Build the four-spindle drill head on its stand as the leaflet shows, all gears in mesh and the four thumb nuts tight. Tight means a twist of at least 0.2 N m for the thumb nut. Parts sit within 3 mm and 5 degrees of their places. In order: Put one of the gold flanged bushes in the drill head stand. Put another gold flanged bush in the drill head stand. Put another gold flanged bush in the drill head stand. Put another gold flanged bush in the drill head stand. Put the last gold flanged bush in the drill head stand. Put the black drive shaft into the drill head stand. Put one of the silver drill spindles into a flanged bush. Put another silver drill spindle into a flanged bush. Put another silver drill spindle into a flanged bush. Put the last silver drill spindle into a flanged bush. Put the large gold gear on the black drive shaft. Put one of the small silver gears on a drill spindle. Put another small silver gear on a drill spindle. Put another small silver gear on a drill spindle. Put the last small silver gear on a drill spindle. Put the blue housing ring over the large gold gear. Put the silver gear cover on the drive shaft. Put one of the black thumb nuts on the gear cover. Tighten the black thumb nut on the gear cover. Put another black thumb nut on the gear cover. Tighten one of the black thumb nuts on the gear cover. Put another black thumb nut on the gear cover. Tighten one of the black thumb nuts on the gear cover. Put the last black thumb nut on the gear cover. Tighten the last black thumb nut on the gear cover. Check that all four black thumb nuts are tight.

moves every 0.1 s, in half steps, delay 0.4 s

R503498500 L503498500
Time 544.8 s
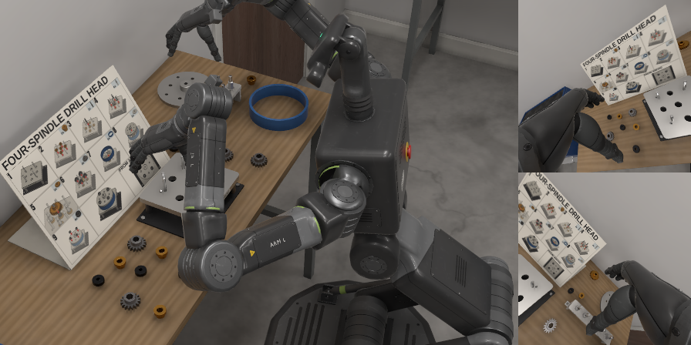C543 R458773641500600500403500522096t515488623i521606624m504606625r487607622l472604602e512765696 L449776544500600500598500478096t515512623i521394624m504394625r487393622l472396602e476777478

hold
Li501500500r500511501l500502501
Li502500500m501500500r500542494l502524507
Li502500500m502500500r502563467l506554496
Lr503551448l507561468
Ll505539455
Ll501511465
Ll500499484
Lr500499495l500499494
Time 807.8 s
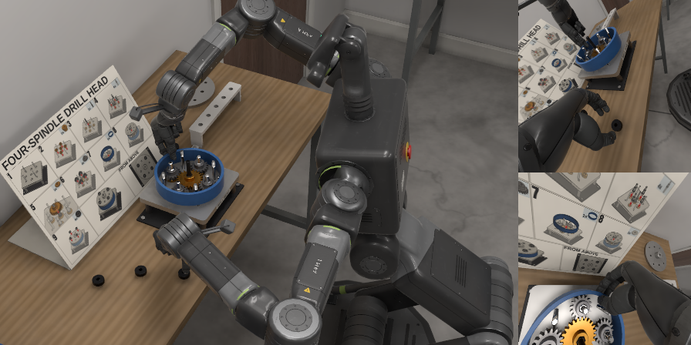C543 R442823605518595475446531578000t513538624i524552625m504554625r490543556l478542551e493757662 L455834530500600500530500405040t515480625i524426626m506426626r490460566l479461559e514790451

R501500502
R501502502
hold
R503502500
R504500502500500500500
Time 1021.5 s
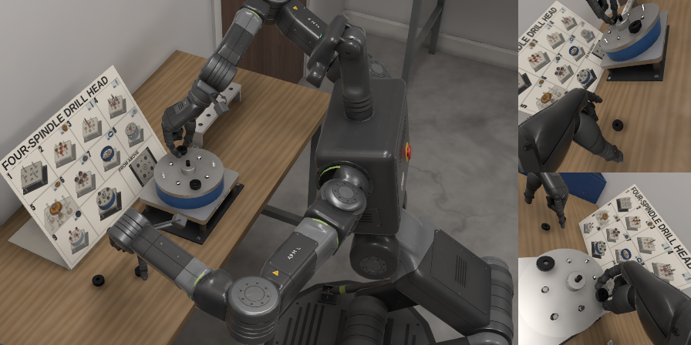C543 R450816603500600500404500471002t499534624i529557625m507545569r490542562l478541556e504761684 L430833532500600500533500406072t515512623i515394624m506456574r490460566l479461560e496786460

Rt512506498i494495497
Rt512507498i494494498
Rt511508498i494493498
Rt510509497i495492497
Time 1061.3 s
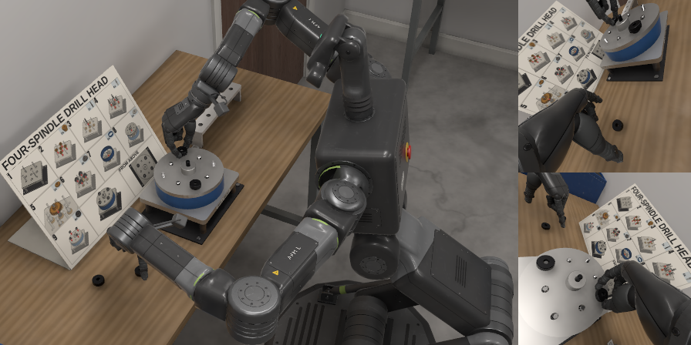C543 R450817603500600500404500471002t501534625i529557625m506545569r490541561l478540555e504761684 L430832532500600500533500406072t515512623i515394624m506456574r490460566l479461560e496786460

Rt512508498i494494498
Rt511509498i495493498
Ri496492498
Rt504500500i497501500
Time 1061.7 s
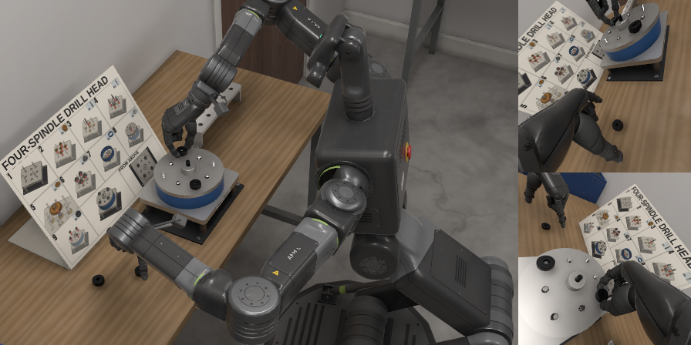C543 R450817603500600500404500470007t504530625i524561626m506545570r490540562l478540556e504761684 L430833532500600500533500406072t515512623i515394624m506456574r490460566l479461560e496786460

Rt502497500i498503500
Rt502495500i499505500
Rt498497499i502503499
Rt491500500i508501500
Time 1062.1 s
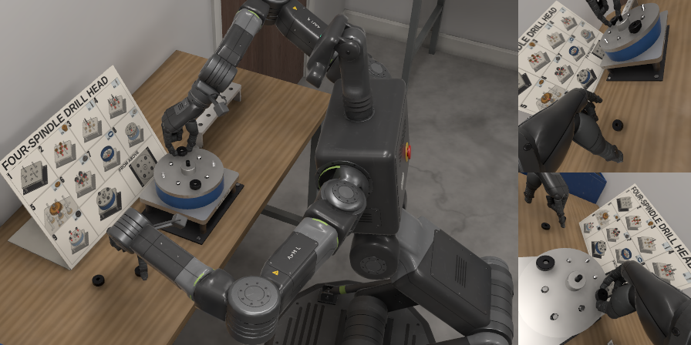C543 R450817603500600500404500470011t513528625i517564626m506545570r490540562l478540556e504761684 L430833532500600500533500406072t515512623i515394624m506456574r490460566l479461560e496786460

Rt486504500i513496500
Rt486507500i514493500
Rt492508499i508492499
Rt500510499i500492499
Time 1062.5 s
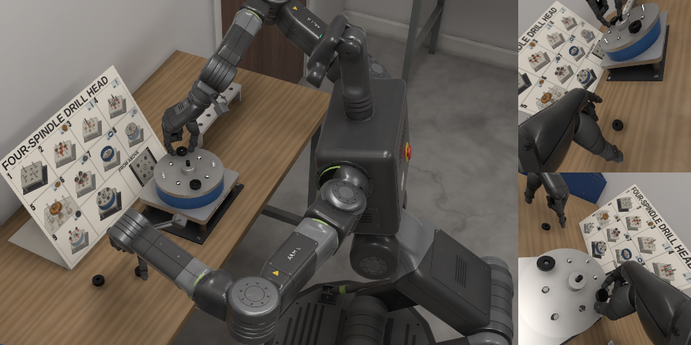C543 R450817603500600500404500470018t514524625i516568626m506545570r490540562l478540556e504761684 L430833531500600500533500406072t515512623i515394624m506456574r490460566l479461560e496786460

Rt507511499i495490498
Rt509510499i494490498
Rt510506500i496494499
Ri495495498
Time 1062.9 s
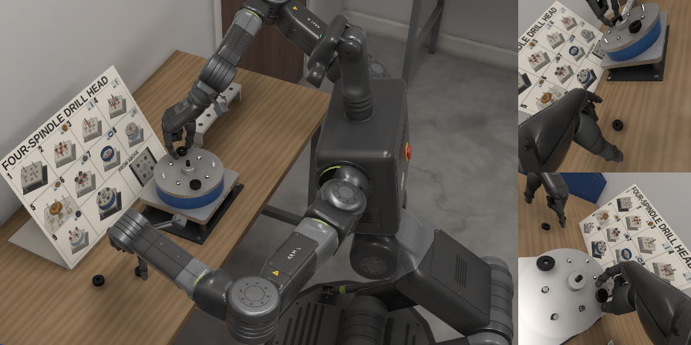C543 R450817603500600500404500471009t498530625i531562626m506545570r490540562l478540556e504761684 L430833532500600500533500406072t515512623i515394624m506456574r490460566l479461560e496786460

Rt510505499
R501500502t510506498i494495497
Rt512507498i494495497
Rt512508498i493495497
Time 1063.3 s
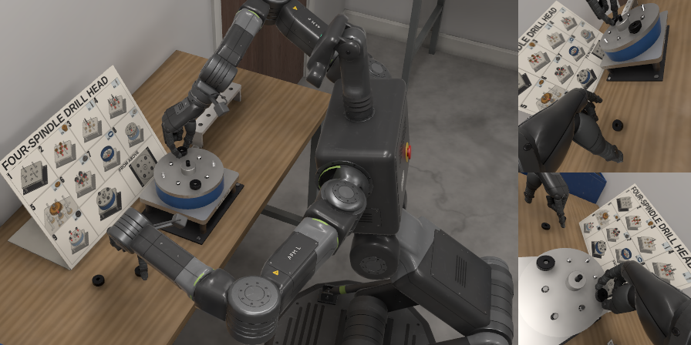C543 R450817603500600500404500471002t501534625i528557626m506545570r490540562l478540556e504761684 L430832532500600500533500406072t515512623i515394624m506456574r490460566l479461560e496786460

Rt512509498i494494498
Ri495493498
Rt509510497
Rt504498500i498503500
